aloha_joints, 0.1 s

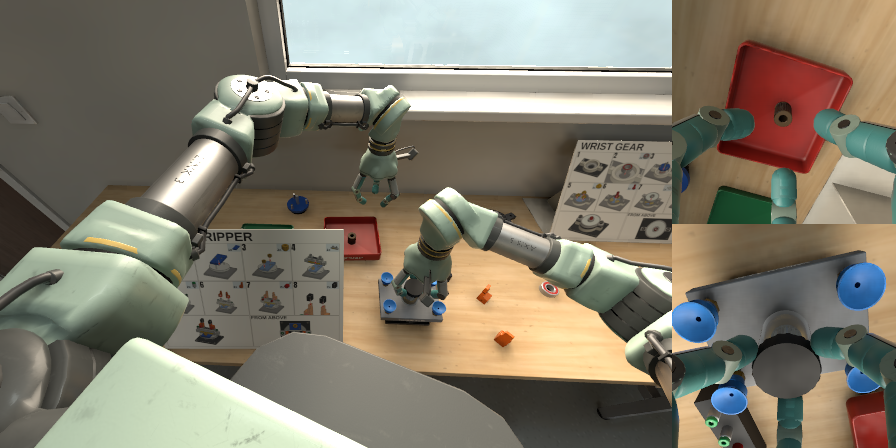R joints 69 19 -83 104 -148 116 158, 440 -35 966, 0 0 -100, 40 92 0, 41, tips 0 -28 146, 28 11 147, -21 18 147. L joints 94 15 -110 60 -103 90 -94, 627 122 1030, 0 0 -100, -35 -94 0, 44, tips 0 30 147, 26 -15 147, -26 -15 147. Torso joints 490. Base. Head 21 49. Camera 101 28 1522, 61 24 -75, 36 -93 0
[1.647, 0.261, -1.925, 1.045, -1.800, 1.568, -1.647, 0.31, 0.000, 0.030, 0.147, 0.026, -0.015, 0.147, -0.026, -0.015, 0.147, 1.209, 0.333, -1.451, 1.820, -2.580, 2.023, 2.763, 0.29, 0.000, -0.028, 0.146, 0.028, 0.011, 0.147, -0.021, 0.018, 0.147, 0.490, 0.000, 0.000, 0.000, 0.369, 0.849]

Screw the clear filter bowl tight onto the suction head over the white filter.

[1.647, 0.261, -1.925, 1.043, -1.800, 1.568, -1.648, 0.31, 0.000, 0.031, 0.147, 0.026, -0.015, 0.147, -0.026, -0.015, 0.147, 1.229, 0.334, -1.450, 1.828, -2.564, 2.032, 2.744, 0.33, 0.000, -0.033, 0.146, 0.032, 0.014, 0.146, -0.027, 0.020, 0.146, 0.490, 0.000, 0.000, 0.000, 0.368, 0.849]
